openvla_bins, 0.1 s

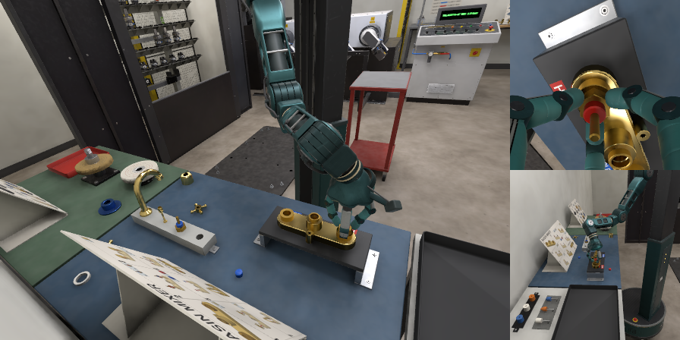R 214 133 589, 10 84 54, -99 15 -4, 24, tips 0 -21 152, 17 10 151, -18 10 152. Base. Camera 568, -10 -84 -54

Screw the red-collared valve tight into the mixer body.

128 128 128 130 138 135 14 128 128 128 128 128 128 128 128 128 128 128 128
